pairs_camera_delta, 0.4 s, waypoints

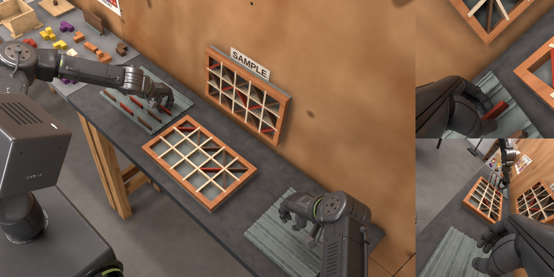R 194 196 957, -1 63 77, -57 -64 52, 14, tips 13 26 104, 20 53 105, 5 53 105, -9 33 55, -17 33 50. L -141 -99 1331, 0 63 78, -69 56 -45, 15, tips 12 -26 105, 20 -53 106, 5 -53 105, -9 -34 55, -18 -33 50. Base. Camera 995, 0 -63 -78

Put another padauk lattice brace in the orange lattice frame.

R: position x=+0 y=+0 z=+0 grip=+1 thumb thumb_x=+0 thumb_y=+0 thumb_z=+0 index index_x=+0 index_y=+0 index_z=+0 middle middle_x=+0 middle_y=+0 middle_z=+0 ring ring_x=+0 ring_y=+0 ring_z=+0 little little_x=+0 little_y=+0 little_z=+0 | L: position x=+0 y=+1 z=+1 grip=-11 thumb thumb_x=+0 thumb_y=-6 thumb_z=+0 index index_x=+0 index_y=+6 index_z=+0 middle middle_x=+0 middle_y=+5 middle_z=+0 ring ring_x=+0 ring_y=+0 ring_z=-1 little little_x=+0 little_y=+0 little_z=+0 | base forward=+0 left=+0 turn_left=+0.0
